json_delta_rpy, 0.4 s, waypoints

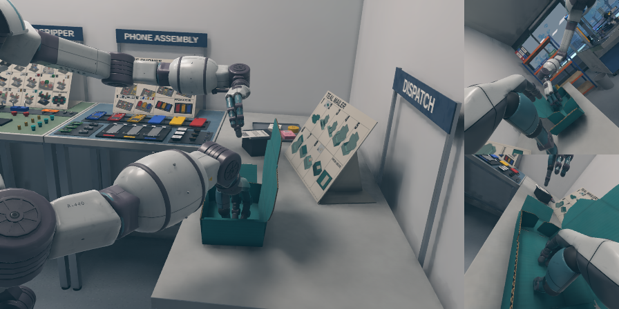R 744 6 875, 7 3 -100, 44 90 6, 36, tips 21 30 153, 30 86 154, 6 86 154. L 755 346 1033, 13 -55 -82, 12 83 -54, 111, tips 22 10 153, 30 -120 155, 5 -124 154. Base. Camera 706 -994 1447, 2 93 -36, 100 -1 4

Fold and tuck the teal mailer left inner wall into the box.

{"right": {"position": {"x": -0.9, "y": 1.6, "z": -11.4}, "rotation": {"roll": 0.9, "pitch": -0.1, "yaw": -0.1}, "grip": 0.28, "thumb": {"thumb_x": 3.0, "thumb_y": 3.0, "thumb_z": -1.0}, "middle": {"middle_x": 0.0, "middle_y": 0.5, "middle_z": 0.0}}, "left": {"position": {"x": 1.6, "y": 0.4, "z": -1.6}, "rotation": {"roll": 0.0, "pitch": 0.1, "yaw": 0.0}, "grip": 0.71, "thumb": {"thumb_x": -1.0, "thumb_y": -11.0, "thumb_z": 1.0}, "index": {"index_x": 0.0, "index_y": 16.1, "index_z": 0.0}, "middle": {"middle_x": 0.0, "middle_y": 17.6, "middle_z": 0.5}}}
